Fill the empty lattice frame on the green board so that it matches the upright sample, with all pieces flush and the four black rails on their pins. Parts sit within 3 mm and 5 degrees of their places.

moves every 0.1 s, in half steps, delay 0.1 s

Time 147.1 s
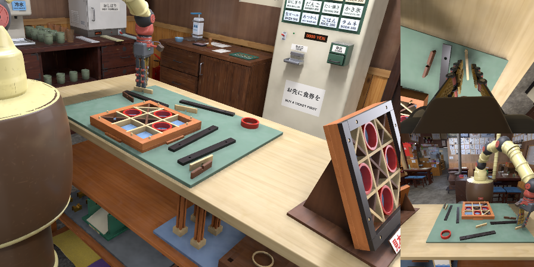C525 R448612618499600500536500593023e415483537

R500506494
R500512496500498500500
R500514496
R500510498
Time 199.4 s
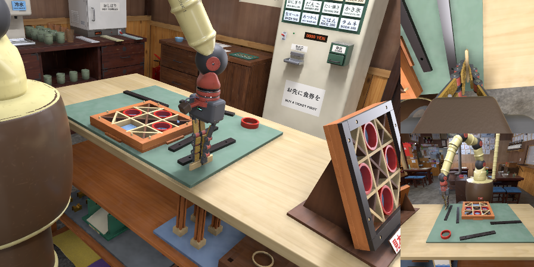C525 R514616462500600501572501430008e452462456

R498470500
R496450506500498498500
R492440516500494500500
R485442546500484500500
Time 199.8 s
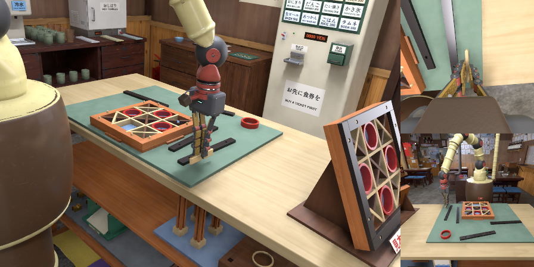C525 R513608464501600501573500432007e447457456

R476460575500472502500
R470480591500464502500
R467492595502462502500
R465496593502462502500
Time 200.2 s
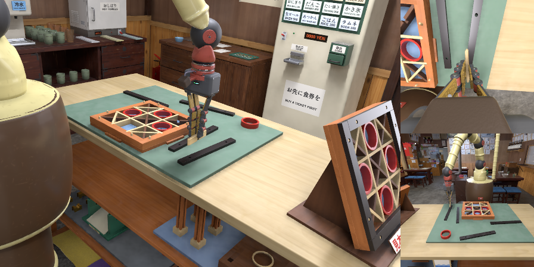C525 R508603481500600500587500450007e442453465

R465496593502464502500
R467496593502464502500
R467498595502462502500
R469498595504462502500
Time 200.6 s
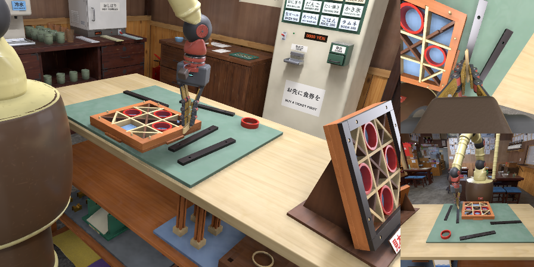C525 R501603501499600500597501475007e440453475

R469498593504464502500
R470496585502466502500
R472498577502470500500
R478506559502476500500
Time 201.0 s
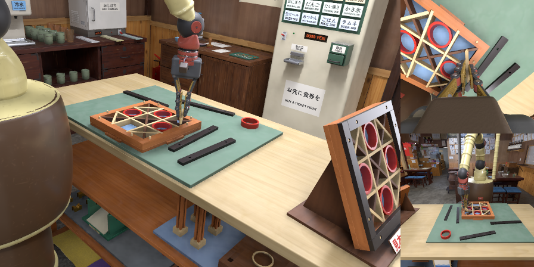C525 R495603519498600500600502500008e437455484

R485516542502484502500
R491518522502492502500
R498516508502496500500
hold
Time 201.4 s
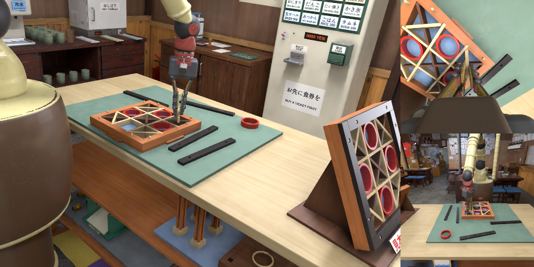C525 R493607525497600500600503508008e438458488

hold
hold
hold
hold
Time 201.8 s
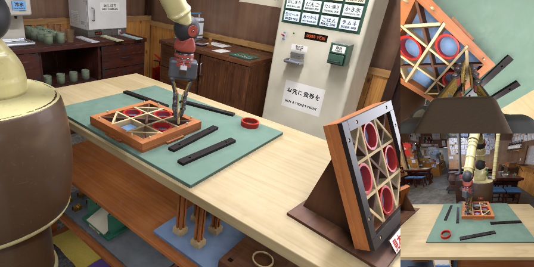C525 R493607525497600501600503508008e438458488

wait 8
R500498498
hold
hold
hold
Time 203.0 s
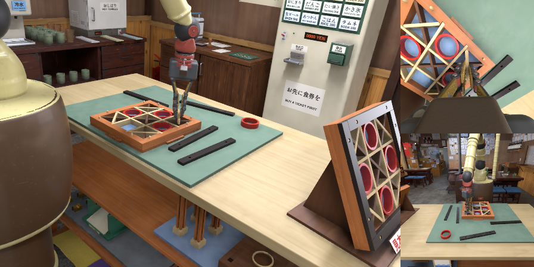C525 R494607525497600501600503508008e439458488

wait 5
R498500498
R498504496
R498504496
R498502498
R498504500
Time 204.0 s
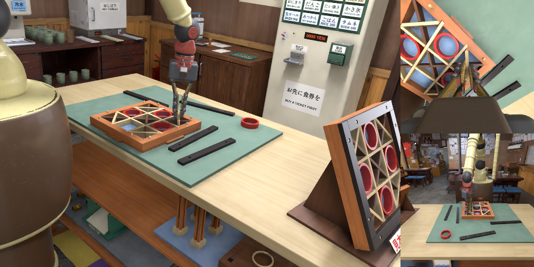C525 R494608525497600501600503508007e439459488

R498506500
hold
hold
hold
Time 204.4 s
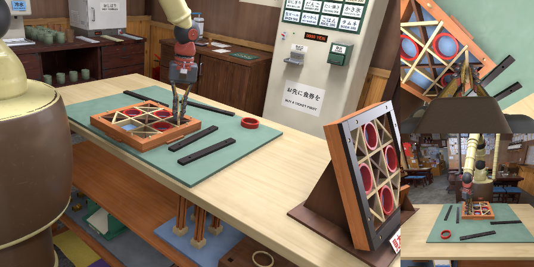C525 R494610525497600500600503508008e440459488

R498504498
R498508498
R498508500500502500500
R498504500
hold
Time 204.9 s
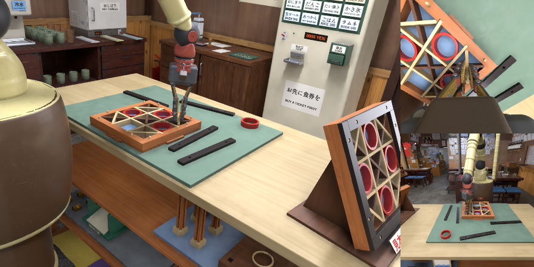C525 R493612525497600500600503507007e440461489

hold
R498498498500500500515
R498498498500500500510
hold
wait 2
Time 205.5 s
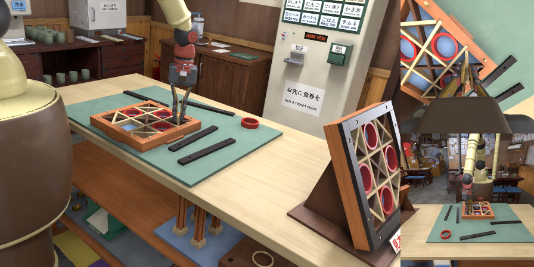C525 R493611525497600500600503507008e440460489

hold
hold
hold
hold
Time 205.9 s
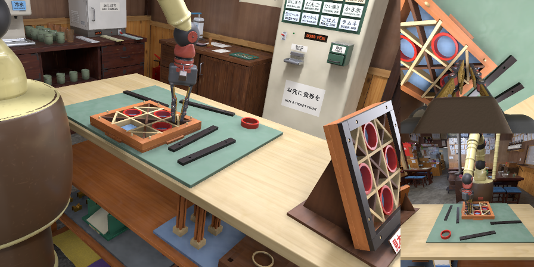C525 R493611525497600500600503507017e440460489

hold
R500488500
R504474500500500500540
R526464507500502498540
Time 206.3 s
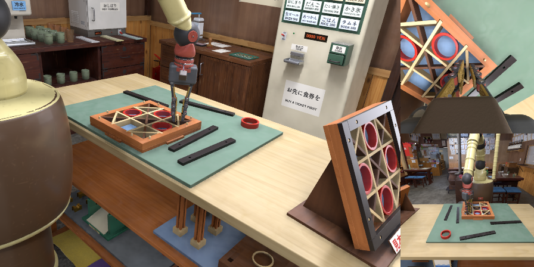C525 R494609525497600500600503507018e440459488

R552464513500506498540
R581474522500510500540
R601488527500512500540
R609498529500512498540
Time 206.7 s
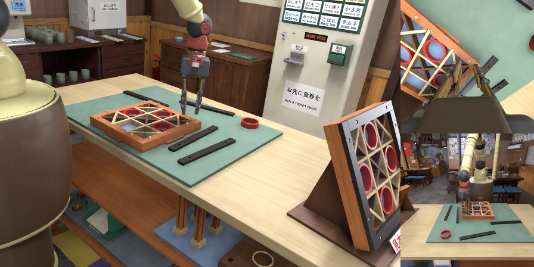C525 R509604529497600500600503501041e446463490

R609498529500512498540
R607496529500512496533
R607494529500512496500
R607496529500512496500
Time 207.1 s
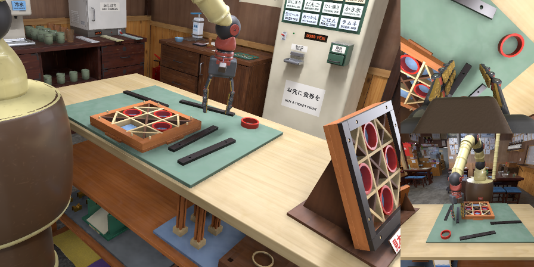C525 R532605536498600500600502492076e458475493

R607498529502512496500
R601502529502512496500
R591506524500510496500
R569518520500508496500
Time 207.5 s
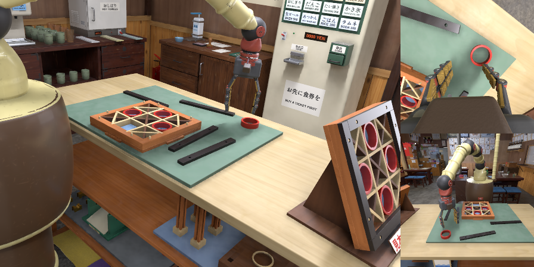C525 R554605542498600500599502484082e470493497

R546530513
R522530507500502496500
R506520502
R498510502
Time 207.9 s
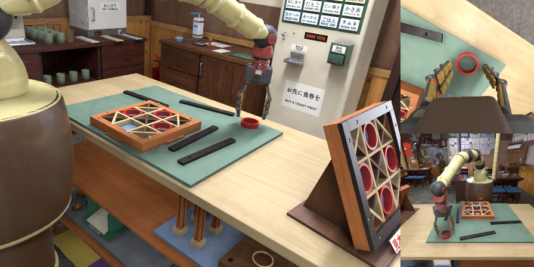C525 R561612544499600500598501482082e474504498

R496502500
hold
hold
R496498500
hold
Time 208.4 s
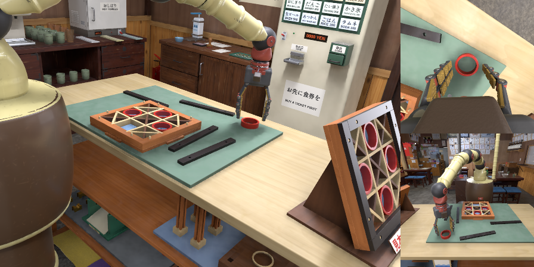C525 R561613544500600500598500482082e474504498

R494496500
hold
R494496500
hold
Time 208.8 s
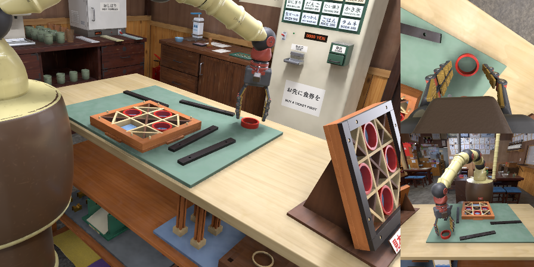C525 R561613544500600500598500482082e473504498

R496496500
hold
R496496500
R496502500
R494506500
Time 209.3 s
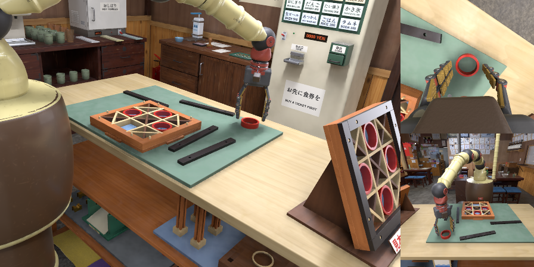C525 R561613544500600500598500482082e473505498

R496508500
R496506500
R496504498
R496502498
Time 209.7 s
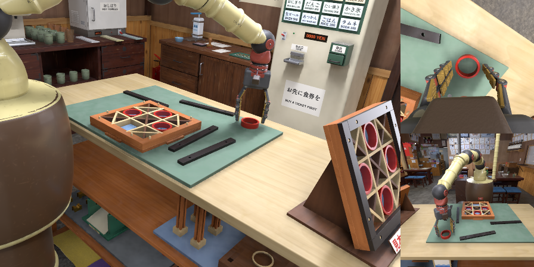C525 R561616544500600500598500482082e474506499

hold
R496496500500500500478
hold
hold
hold
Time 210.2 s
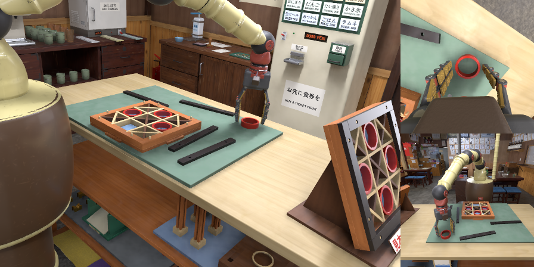C525 R561616544500600500598500482078e474506499

hold
hold
hold
hold
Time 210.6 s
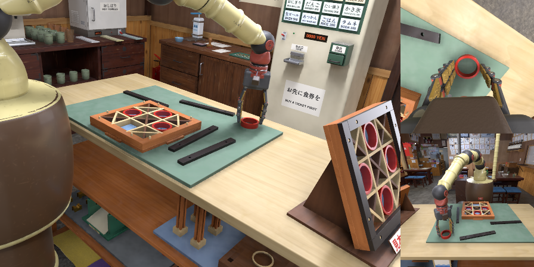C525 R561616544500600500598500482068e474506499

R496496500502500498492
hold
R496496498500500500500
hold
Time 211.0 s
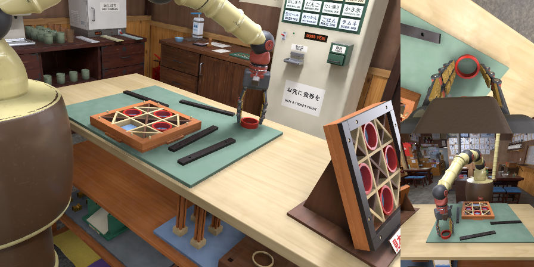C525 R560616544500600501598500482067e474506498

hold
R498496500
hold
hold
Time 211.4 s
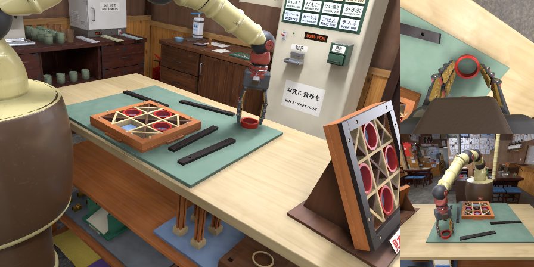C525 R561616544500600500598500482067e474506499

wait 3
R496496498
R496494498
hold
hold
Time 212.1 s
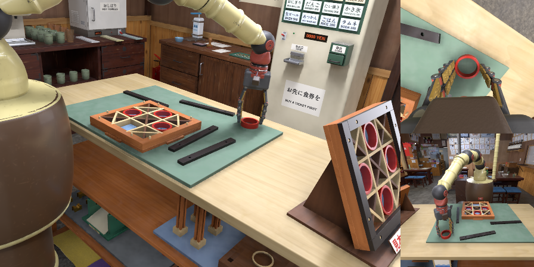C525 R561616544500600500598500482067e474506498

hold
R496482500
R494466498
R486442496
R470432491
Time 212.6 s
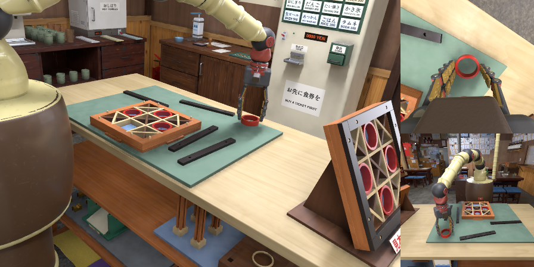C525 R559608543500600501598500482067e472501498

R438442482
R407464471
R391482465
R389490463
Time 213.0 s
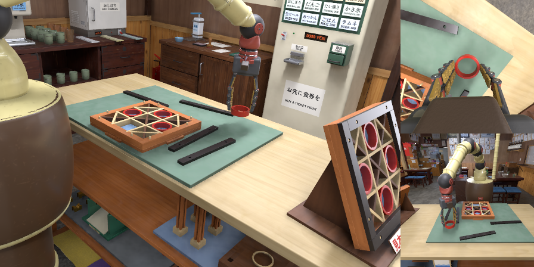C525 R544602539501600501598499482067e462480494

R389498463
R391498465
R389496465
R389496465
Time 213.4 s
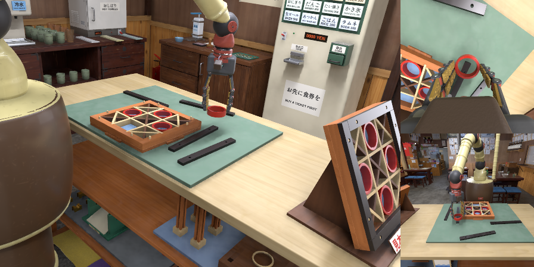C525 R521602531501600501598499482067e450466490

R389496465
R389496465
R389496465
R389498465e452462489
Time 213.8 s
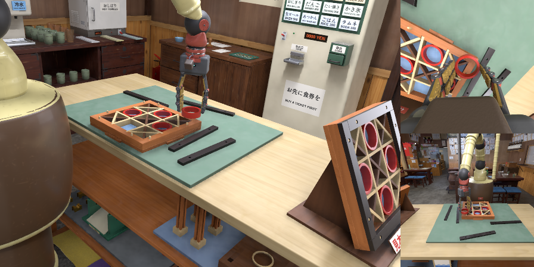C525 R499602523501600501598499482067e438455485

R391496465e452464489
R391496465
R389498463
R391498463
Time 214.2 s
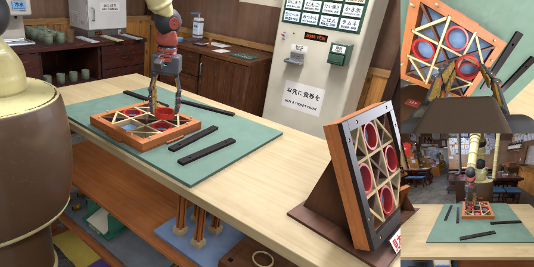C525 R473602515501600501598499482067e426447481

R397496465500502502500
R407498469
R427504476
R445514480
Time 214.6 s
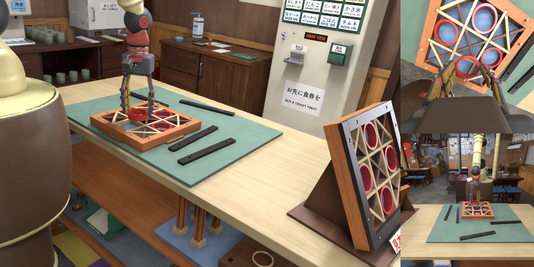C525 R457603510501600501598499481067e416443478

R470518489
R488518496
R498510496
R500502496
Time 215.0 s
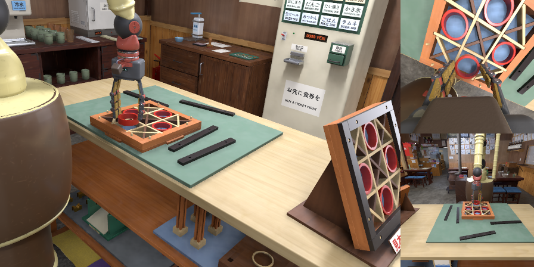C525 R453607508500600500598500481067e416444479

hold
hold
hold
hold
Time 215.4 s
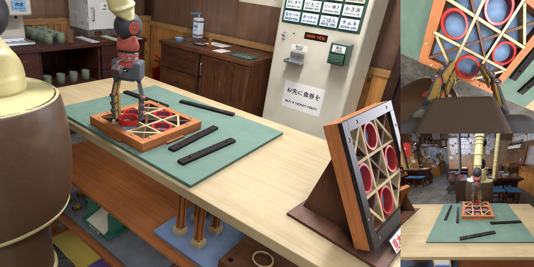C525 R453607508500600501598500481067e416444479

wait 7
R502498498
hold
hold
hold
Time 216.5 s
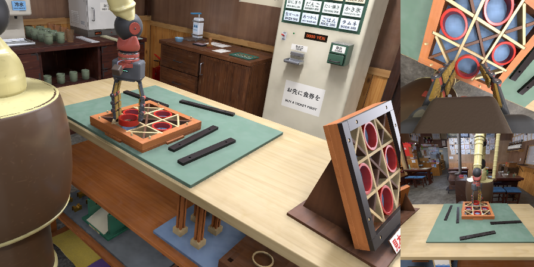C525 R453607508500600501598500481067e416444479

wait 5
R500500498
R500504498
R498506498
R498504498
R498504498
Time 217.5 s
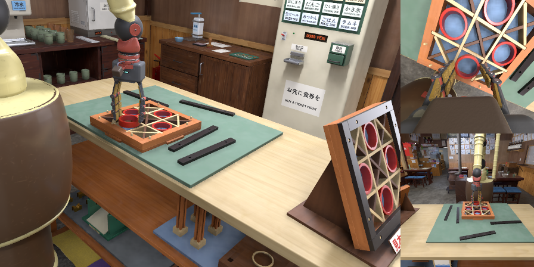C525 R453608508500600501598500481067e417445479

R500504498
R500502498
hold
hold
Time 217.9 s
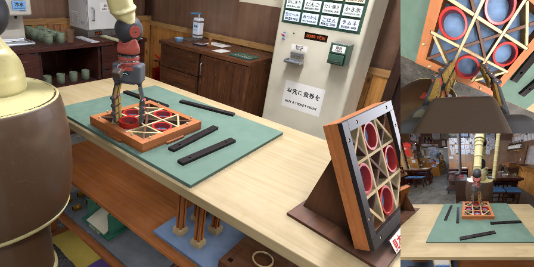C525 R453609508500600501598500481067e418446480

R498506498e498512500
R498512498
R498510498500498500500
R502502500500498500514
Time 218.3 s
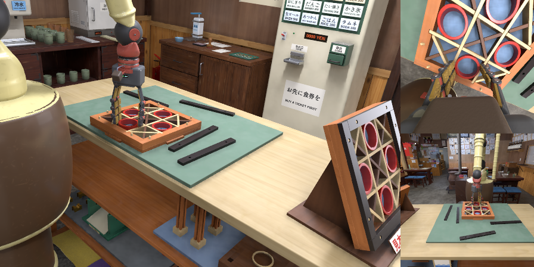C525 R453611508500600501598500482067e418448480

R500502498500500500511
hold
hold
hold
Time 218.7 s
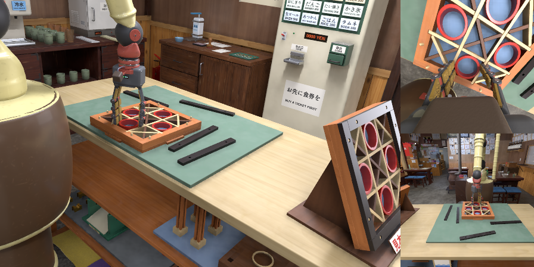C525 R453612508500600501598500482072e418448480

hold
hold
hold
R500484498
R506474494500502500460
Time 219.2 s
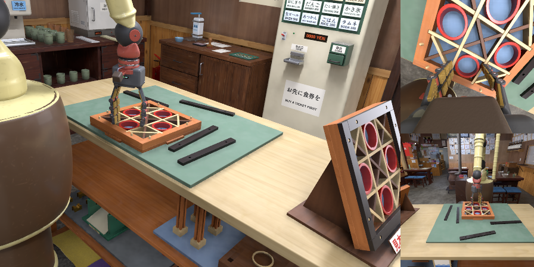C525 R454610508500600501598500482078e418448480

R528464487500508500500
R553464477500514500500
R581474468500520500500
R597490459500524500500
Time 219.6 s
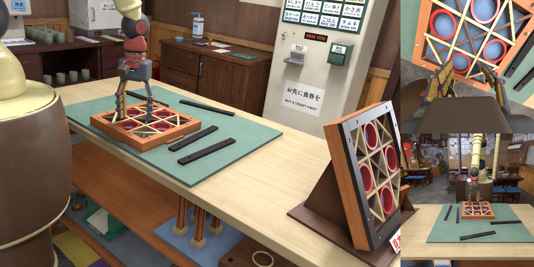C525 R463605504500600501596500473077e420445475

R607498455500526500500
R607498455498528498500
R607498457498528498500
R605496457498526498500
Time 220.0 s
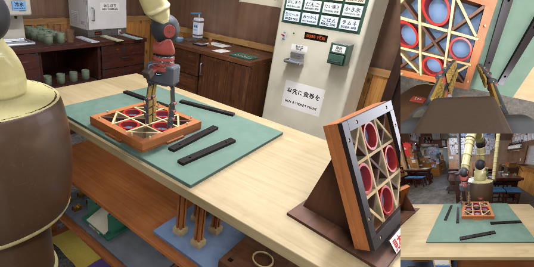C525 R486605496499600501589501455046e432449471

R605498457498526498500
R605498457498528496500
R599506459498526496500
R589514464500524498500
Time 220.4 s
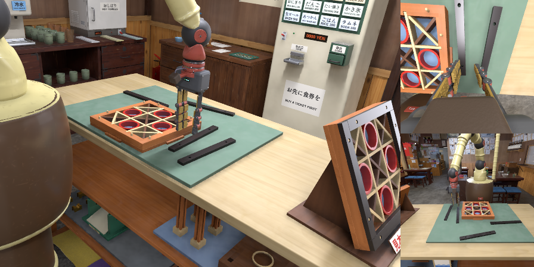C525 R508605487500600501579501439038e444455468

R565528474500518498500
R545536481498512498500
R520534491
R506524496
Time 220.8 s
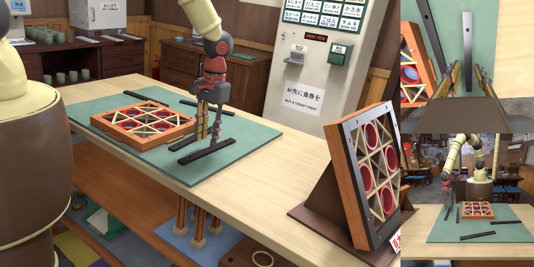C525 R519612483499600501573501432038e453463467

R498512500
R496504500500500498500
hold
hold
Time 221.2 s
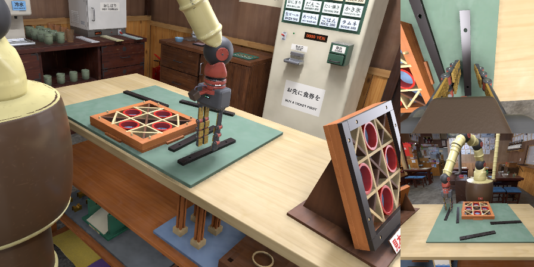C525 R519614483500600501573500432038e454464467

hold
R496498500
R496500500
R496504500500502500500
R498510500
R498514500
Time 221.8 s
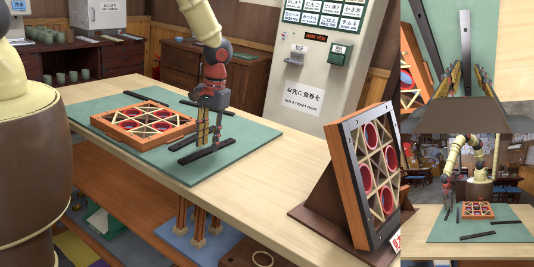C525 R519615483500600500572500431038e454465467

R498512500
R498508500
R496504500
hold
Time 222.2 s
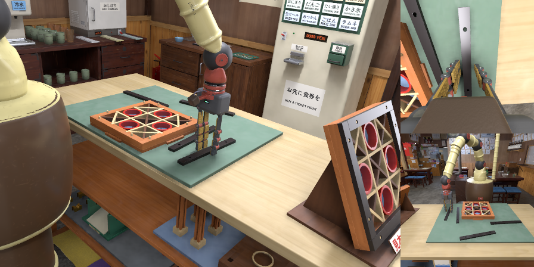C525 R519618483500600500572500431038e455467467

hold
R498496500500500498477
R498496500
hold
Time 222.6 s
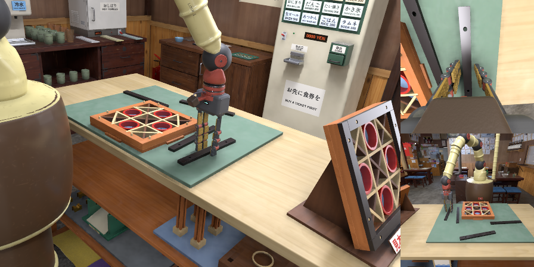C525 R519619483501600501572500431038e455467467

hold
hold
hold
hold
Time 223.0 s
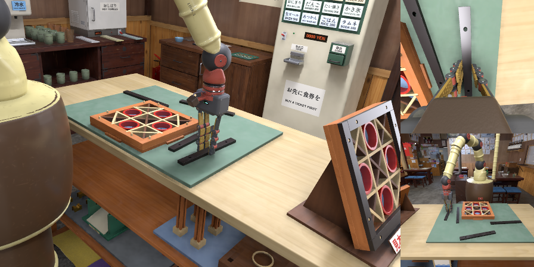C525 R519619483501600501572500431024e455467467

hold
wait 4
R496496502
hold
R496496500
